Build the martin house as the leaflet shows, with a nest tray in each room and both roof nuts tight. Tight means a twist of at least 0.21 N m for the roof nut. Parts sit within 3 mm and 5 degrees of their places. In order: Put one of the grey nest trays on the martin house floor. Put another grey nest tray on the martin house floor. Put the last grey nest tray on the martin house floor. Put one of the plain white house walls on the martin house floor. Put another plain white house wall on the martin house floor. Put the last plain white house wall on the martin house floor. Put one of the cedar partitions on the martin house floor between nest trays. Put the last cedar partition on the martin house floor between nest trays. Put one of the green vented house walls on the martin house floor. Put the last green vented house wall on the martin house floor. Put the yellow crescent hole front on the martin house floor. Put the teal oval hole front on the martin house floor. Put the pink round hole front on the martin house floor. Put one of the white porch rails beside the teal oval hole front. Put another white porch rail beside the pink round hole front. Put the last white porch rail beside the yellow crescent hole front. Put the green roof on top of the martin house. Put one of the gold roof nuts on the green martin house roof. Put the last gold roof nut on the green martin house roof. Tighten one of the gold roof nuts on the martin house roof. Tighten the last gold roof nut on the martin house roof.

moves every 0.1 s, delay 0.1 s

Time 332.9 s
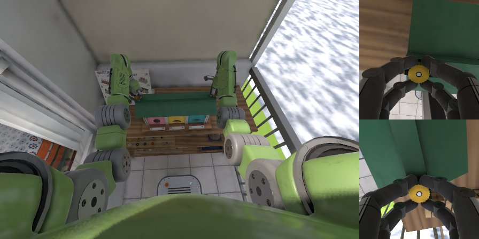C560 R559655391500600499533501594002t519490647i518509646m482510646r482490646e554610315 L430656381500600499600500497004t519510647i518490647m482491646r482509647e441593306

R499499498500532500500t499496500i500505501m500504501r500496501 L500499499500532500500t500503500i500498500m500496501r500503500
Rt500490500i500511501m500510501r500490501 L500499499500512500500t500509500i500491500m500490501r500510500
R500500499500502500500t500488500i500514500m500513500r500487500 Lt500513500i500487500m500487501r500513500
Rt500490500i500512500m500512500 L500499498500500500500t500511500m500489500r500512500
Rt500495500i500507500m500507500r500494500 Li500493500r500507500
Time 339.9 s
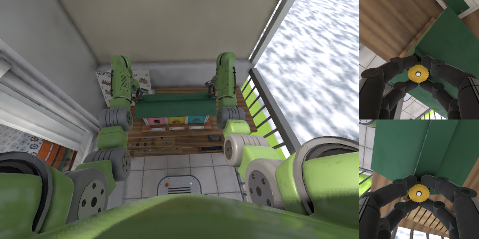C560 R558657390502600499479501598004t519490646i518511646m482510646r482491646e554610314 L430658382501600499583500556004t519510646i518489646m482491646r482509646e441599306

R499499499500555500500 L500500499500555500500
R499499499500555500500r500500501 L500500499500555500500
R499499498500551500500m500499499 L500500500500551500500
R499499499500532500500t500497500i500502500m500503500r500496500 L500500500500532500500t500504500i500497500m500495500r500503500
Rt500491500i500508500m500509500r500489500 Lt500509501i500491501m500489501r500509501
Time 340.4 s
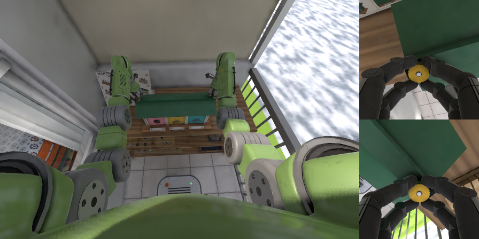C560 R559657391500600498568501573004t519491647i518511647m482510647r482492646e554611315 L429658381500600499593500463004t519510646i518490646m482491646r482510646e441595306

R499499499501502500500t500486500i500512500m500513500r500485500 L500499500500502500500t500513500i500487500m500485501r500513501
Ri500511500m500512500r500487500 L500499499
R500499498500500500500m500507500r500493500
Li500497500r500503500
hold
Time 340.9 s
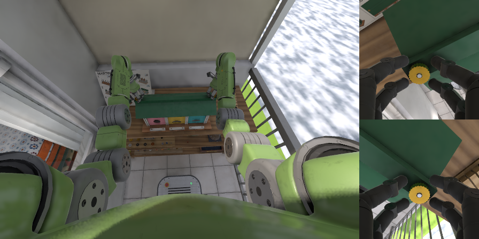C560 R559657391500600498572501569031t519476647i518523647m482524647r482476646e554611314 L429658381499600499591500459030t519524646i518477646m482477647r482523647e441595306

hold
hold
hold
R500499498500479500500 L500499499500479500500
R500499498500457500500 L500499499500458500500
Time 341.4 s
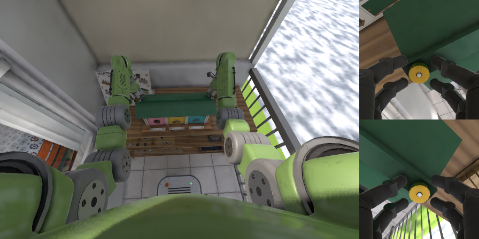C560 R559657391500600498563501578032t519476647i518524647m482524647r482476646e554611314 L429658381500600499596500470031t519524646i518476646m482476647r482524647e441596306

R500499498500449500500 L500499498500450500500
R500499498500449500500 L500500498501449500500
R501499498500449500500 L500500498501448500500
R501499498500449500500 L500499498500448500500
R500499498500448500500 L500499498500449500500
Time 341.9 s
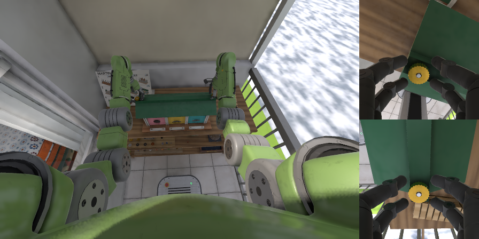C560 R558657390501600499481501598032t519476647i518524647m482524647r482476646e554610314 L430658382501600499584500554031t519524646i518476646m482476647r482524647e441599306

R500499498500448500500 L500500498500449500500
R500499498500449500500 L501500498500449500500
R500499498500449500500 L501498498500449500500
R501499498500449500500 L500498498500449500500
R501498498500449500500 L499499498500449500500
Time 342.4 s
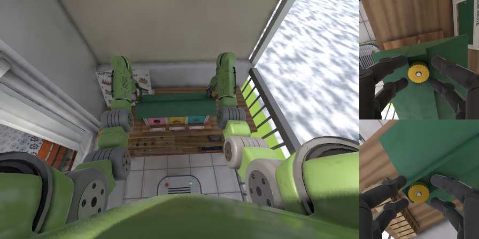C560 R558657389501600501408501539032t519476647i518524647m482524647r482476646e554609313 L430658384501600500503500600032t519524646i518476646m482476647r482524647e441603306

R500498499500449500500 L500499498500449500500
R499499499500449500500 L501499498500449500500
R500499498501448500500 L500499499500449500500
R500499498501448500500 L500499499500449500500
R500499498500449500500 L500499498500449500500
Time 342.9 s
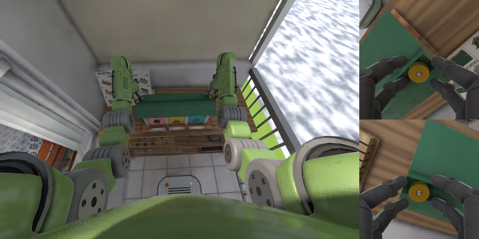C560 R559657389500600502416501446032t519476647i518524647m482524647r482476646e554607313 L428658385500600501419500559032t519524646i518476646m482476647r482524647e441606307

R500499498500449500500 L500500498500449500500
R500499499500449500500 L500499498500449500500
R500499499501449500500 L500498498501449500500
R500499499501449500500 L499499498500449500500
R500500498500449500500 L499499498500449499500
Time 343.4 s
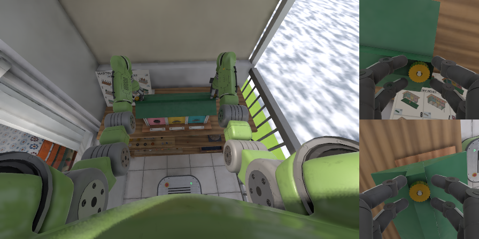C560 R560657389498600501497501400032t519476647i518524647m482524647r482476646e554604313 L427658383499600501406500467032t519524646i518476646m482476647r482524647e441609307

R499499498500449500500 L500498499500449500500
R499499498501448500500 L500499498500449500500
R500499498501448500500e500488500 L501499498500449500500e500502502
R501499498500449500500 L500499498500449500500
R500499498500449500500 L500499498500449500500
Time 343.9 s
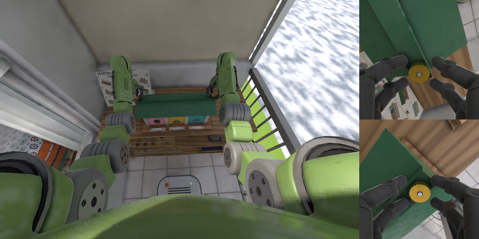C560 R560657390498600499586502450032t519476647i518524647m482524647r482476646e554598312 L427658381499600500483500401032t519524646i518476646m482476647r482524647e440610308

R500499499501449500500 L501499498500449500500
R500499498501449500500 L501498498501449500500
R500499498500452500500t500503500i500497500m500497500r500502500 L500499497501452500500t500498500i500502500m500503500r500497500
R500499498500470500500t500509500i500492500m500492500r500508500 L500500498500470500500t500492500i500508500m500509500r500491500
Rt500512500i500488500m500488500r500511500 L500499499t500489500i500511500m500513500r500488500
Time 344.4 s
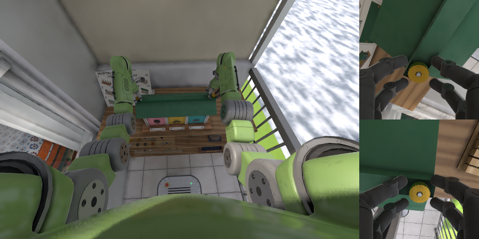C560 R559657391499600499595502530025t519480647i518521647m482521647r482478646e554595312 L428658380499600499562500421026t519521646i518479646m482479647r482521647e440612308

Rt500505500i500490500m500489500r500511500 Lt500494500i500505500m500505499r500495499
Rt500505500i500495500m500495500r500504500 Lt500494498i500510497m500511496r500489496
R501499498500501500500t500501500 Lt500499500i500502500m500503500r500498500
R500499498500505500500t500505498i500495497m500494497r500504498 L500499498500504500500t500498499i500503499m500503499r500497499
R500500498500523500500t500509497i500488495m500487495r500512496 L500500498500523500500t500490496i500514494m500514493r500487494
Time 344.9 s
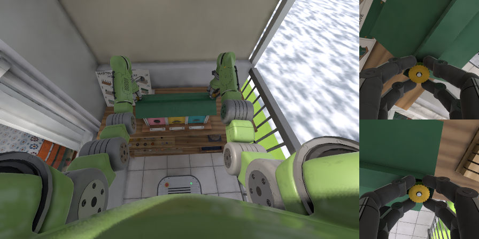C560 R559657391499600499596502528007t519489646i518512646m482512646r482487646e554595312 L428658381499600499561500420009t519513646i518488646m482489646r482512646e440611308

R500500498500542500500t500506498i500491497m500491497r500508497 L500500498500543500500t500482491i500525486m500525485r500475486
R500499499500552500500t500506498i500492497m500491497r500507497 L501499499500552500500t500487494i500520490m500520490r500480490
R500499499500555500500i500493498r500507498 L501498498500554500500t499488495i500519491m500519491r500481491
R500499498500555500500i500494498r500506498 L501498498500555500500t499490496i500517492m500517492r500482492
R500498498500554500500t500503499i500495499m500494498r500504499 L501498498500555500500r500483492
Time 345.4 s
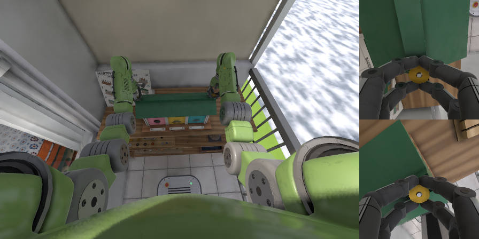C560 R560657390498600500586502449000t519493645i518508645m482509645r482492645e554598312 L427658381499600500483500402000t519506643i518493644m482494644r482507644e441611307

R500499499500555500500t499501500i500497499m500496499r500502499 L501499498500555500500t499491496i500515493m500515493r500485493
R500499499500555500500t499500500i500498500m500497499r500501500 L500499498500555500500t499493498i500512495m500512495r500488495
R500498499500555500500i500499500m500498499 L500499498500555500500t499495498i500510496m500510496r500490496
R499498499500555500500t500499500i500499500m500499499r500500501 L500499498500555500500t499496499i500509497m500508497r500491497
R499499499500555500500i500501500m500499500 L500499498500555500500t499498499i500506498m500505498r500494498
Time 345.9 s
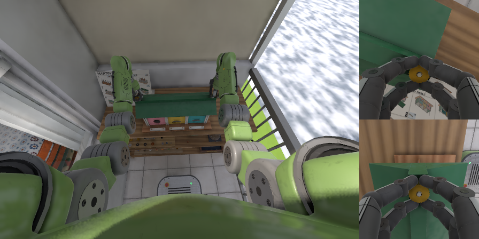C560 R560657389498600501500501400001t519491646i518508646m482509646r482491646e554602313 L427658383499600501406500465000t519506645i518492645m482494645r482507644e440609307

R500499498500554500500m500499500r500499500 L500499498500554500500t499499500i500504499m500503499r500496499
R500499498500554500500 L500500498500555500500t499500500i500503500m500501500r500497500
R500499499500555500500r500499500 L499500498500555500500t499501500i500501500m500499500r500498500
R500499499500555500500t499499500m500500499r500499500 L499500498500555500500m500499500r500499500
R500499499499555500500i500501500m500501500 L499500498500555500500t499501501i500501500m500499500r500500501
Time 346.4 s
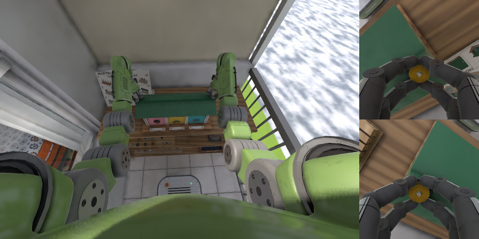C560 R559657389501600502409501458002t519490646i518509646m482510646r482490646e554607313 L428658385501600501429500570000t519508645i518491646m482493645r482508646e440607307

R500499499499555500500 L499500499501555500500t499502501i500500501m500499501r500501500
R500499499500555500500t500501500i500499500m500497500r500501500 L500500499501554500500
R500499498500555500500t500503499i500496499m500495498r500503499 L500500498500554500500m500498501r500501500
R500499499500555500500m500494498r500504499 L500500498500555500500i500500499
R499499499500554500500i500497499m500496498r500503499 L500500499500555500500
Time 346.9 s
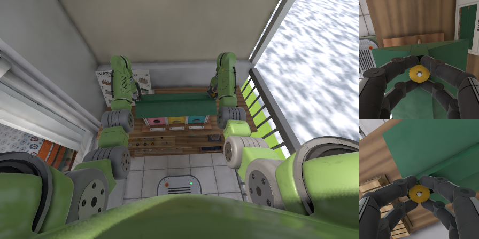C560 R558657389501600500412501548002t518490646i518508646m482510646r482491646e554608314 L430658384502600500514500599002t519509646i518491647m482492646r482509646e440604307

R499499498500554500500t500501499i500499499m500498499r500501499 L500500499501555500500
R500499498500555500500t500501500r500501500 L500499499501555500500
R500499499500555500500i500501500m500499500 L499499498500555500500
R499499499500555500500i500499500m500497500 L499499499500555500500
R499498498500555500500m500498499r500502499 L500499499501555500500r500501500
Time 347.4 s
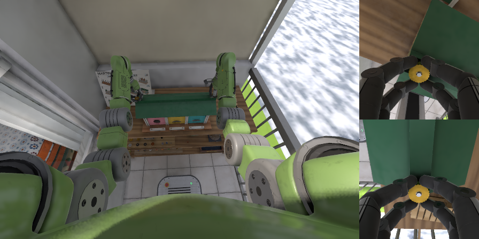C560 R558657391501600498507502600002t519490646i518508646m482509646r482490646e554610314 L430658382501600498596500528003t519510646i518490646m482491646r482509646e440600306

R499499498500555500500m500499499r500501499e500501502 L500499499501555500500e500483501
R500499498500551500500t499500500i500500499m500499499 L500498499500551500500t500501500i500500501
R500499498500532500500t500497500i500504500m500502500r500497500 L500498499500532500500t500504501i500497501m500495501r500504501
R500499498501512500500t500490501i500510501m500509501r500491501 Lt500510501i500491501m500490501r500509501
R500498498t500487500i500514501m500513500r500487501 L500498499501502500500t500512500i500487500m500486500r500513500
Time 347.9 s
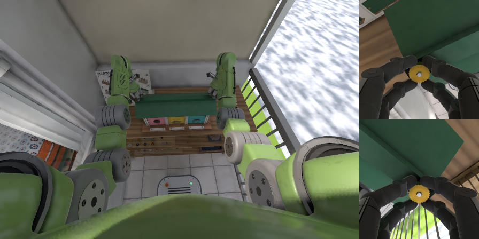C560 R559657391500600498570502572006t519489646i518510646m482511646r482489646e554611314 L429658381500600499592500460008t519512647i518488647m482489647r482512646e441594306

R500499498500500500500t500489500i500512501m500512500r500489501 Lt500510500
R501499498i500507500r500493500 L501499498500500500500
Rt500498500m500503500 Lr500503500
R500498498
hold
hold
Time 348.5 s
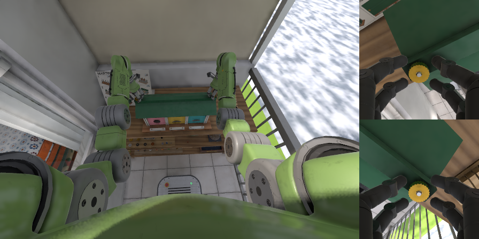C560 R559657390500600498570502571032t519476647i518524647m482524646r482476647e554611314 L429658381500600499591500459032t519524647i518476647m482476646r482524646e441595305

hold
R500499498500478500500 L500499499500477500500
R500499498500456500500 L500500499500454500500
R500499498500448500500 L500500498500446500500
R499499499500447500500 L500499498500446500500
R499499498500447500500 L500499498500446500500
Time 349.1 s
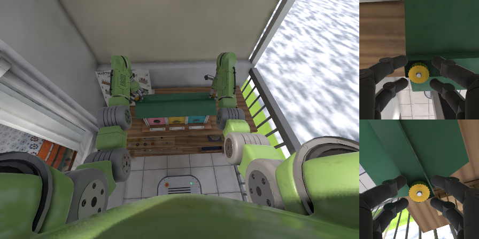C560 R559657390501600498525502597032t519476647i518524647m482524646r482476647e554611314 L430658382501600499599500513032t519524647i518476647m482476646r482524646e441597306

R500498498501447500500 L500499498500445500500
R501499498500447500500 L500499498500445500500
R501499498500447500500 L500499499500446500500
R500499499500447500500 L500499499500445500500
R500499499500447500500 L500499498500445500500
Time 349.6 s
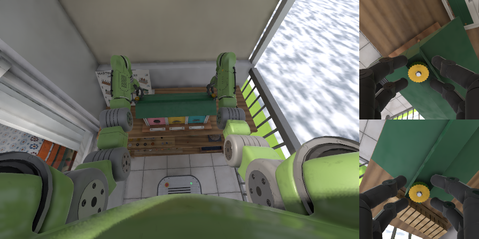C560 R558657389501600500425501566032t519476647i518524647m482524646r482476647e554609314 L430658384502600500530500595032t519524647i518476647m482476646r482524646e441602306

R500499498500447500500 L500499498500445500500
R500499498500447500500 L500500498500446500500
R500499498501447500500 L500499498500445500500
R500499498501447500500 L500499498500445500500
R500499498500447500500 L500499498500446500500
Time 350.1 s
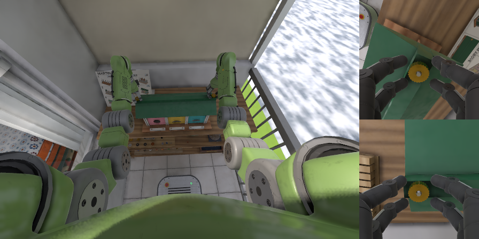C560 R559657389501600502402501481032t519476647i518524647m482524646r482476647e554607313 L429658385501600501441500581032t519524647i518476647m482476646r482524646e440605306

R500499499500447500500 L501499498500446500500
R500499499500447500500 L500499498500445500500
R500499498500447500500 L500499498500445500500
R499499498501447500500 L500499498500445499500
R499500498501448500500 L500499498500446499500
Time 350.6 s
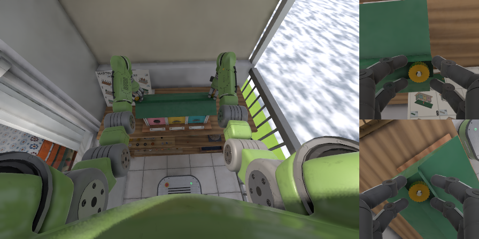C560 R560657389499600501463501407032t519476647i518524647m482524646r482476647e554605313 L427658384499600501400500490032t519524647i518476647m482476646r482524646e441608307

R500499498500447500500 L500499498500445500500
R501498498500447500500 L500499498500445500500
R501498498501447500500 L500499499500445500500
R500500498501447500500 L500499499500445500500
R500500498500447500500 L501499498500445500500
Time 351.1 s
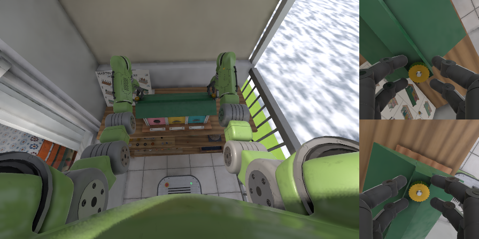C560 R560657390498600500566502425032t519476647i518524647m482524646r482476647e554601312 L427658382499600500467500405032t519524647i518476647m482476646r482524646e440610307

R500499498500450500500e500484502 L500499498500445500500e500501502
R500498498501469500500 L500499498500446500500
Rt500503500i500497500m500497500r500503500 L500498499500450500500t500496499i500503500m500502500r500498500
R500499498500499500500t500508500i500492500m500492500r500508500 L500499498500469500500t500491499i500509500m500508500r500492500
Rt500512500i500488500m500488500r500512500 L500499498501489500500t500488500i500512500m500512500r500489500
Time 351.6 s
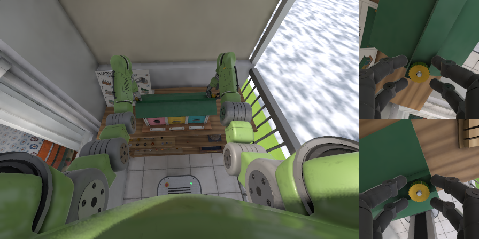C560 R560657390498600500596502474031t519477647i518523646m482523646r482476647e554598312 L428658381499600499554499416031t519523647i518477647m482476646r482524646e440611308

R500499499500501500500t500503499i500496499m500496499r500505499 Lt500495500i500501500m500505500r500495500
Rt500511496i500484494m500484494r500516494 Lt500494498i500510496m500510497r500490497
Rt500503500i500496500m500496500r500504500 L500499498500501500500t500498500i500503500m500502500r500498500
R500500498500504500500t500506498i500491497m500491497r500509497 L500500498500504500500t500498499i500504499m500503499r500497499
R500500498500521500500t500513494i500481491m500481491r500518491 L500500498500522500500t500492497i500511495m500512495r500489495
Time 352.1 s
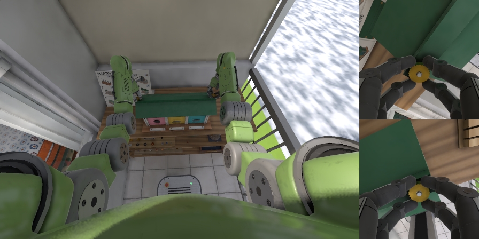C560 R560657390498600499596502472005t519489645i518510645m482510645r482490645e554597312 L428658381499600499561500421007t519512646i518488646m482488646r482513646e440611308

R500501499500539500500t500518491i500475486m500475486r500525486 L500499499500540500500
R500500499500548500500t500511495i500483492m500484492r500517492 L500498498500549500500i500509497m500509497r500491497
R500499499500550500500 L500498498500551500500t499495498i500509497m500508497r500491497
R500499499500551500500t499507497i500486494m500486494r500514494 L501498498500552500500t499494498i500510496m500510496r500490497
R500499498500551500500t499506498i500488495m500488495r500512495 L501498498500552500500i500511496r500490496
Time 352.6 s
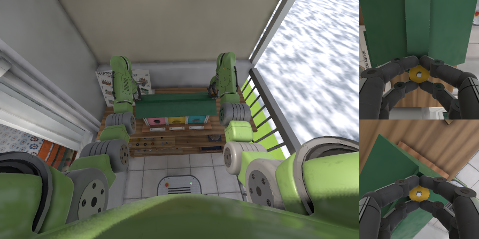C560 R560657390498600500550501413000t520494643i518507644m482507644r482493644e554601312 L427658381499600500487500401000t519507644i518492644m482493644r482508644e440611307

R500499498500550500500t499505498i500490496m500490496r500510496 L500498498500551500500t499493498m500511496
R500499499500550500500t499504499i500492497m500492497r500509497 L500498498500551500500t499494498i500510496m500510496
R500499499500551500500t499503499i500494498m500494498r500507498 L500498498500552500500t499496498i500508497m500508497r500493497
R500500498500550500500t499502499i500495498m500495498r500505498 L500498499500552500500t499498499i500505498m500505498r500495499
R501500498500550500500t499501500i500496499m500496499r500503499 L500499499500552500500t499500500i500503499m500503499r500497500
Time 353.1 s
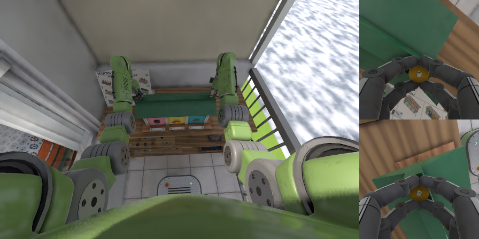C560 R560657389499600502458501409000t519493645i518508645m482508645r482493645e554605313 L426658383500600501411500455000t519507645i518492645m482493645r482508644e440609307

R501500499500551500500t499499501i500498500m500498500r500501500 L501499499501552500500i500502500m500501500r500499500
R500500499500551500500i500499500m500499500r500501500 L501499499501551500500t500501500i500501500m500501500r500499500
R500501499499550500500t499499500i500500501m500500501r500499500 L500499499500551500500m500499500r500500501
R500501499499550500500t499498500i500501500 L500499499500551501500t499501500i500500501
R501501499500551500500m500501500r500499500 L500499499500552501500m500499500r500501500
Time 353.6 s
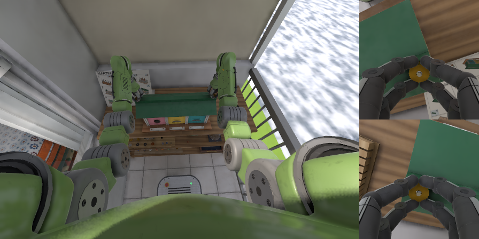C560 R559657389501600502404501473000t519492645i518508645m482508645r482492645e554607314 L428658385501600501408500540001t519509646i518491646m482492646r482509646e440607308

R501501498500551500500i500501500m500501500r500499501 L501499498500552500500t499501501
R501501498500550500500t500499501 L501500498500551500500i500500499
R500501498500550500500t500501500i500499500m500499499r500501500 L500500499500551500500m500499500
R500500498500547500500 L500500499500548500500t500501500r500501500
R500500498500529500500t500497500i500503500m500502500r500497500 L500499499500530500500t500505501i500496501m500496501r500504501
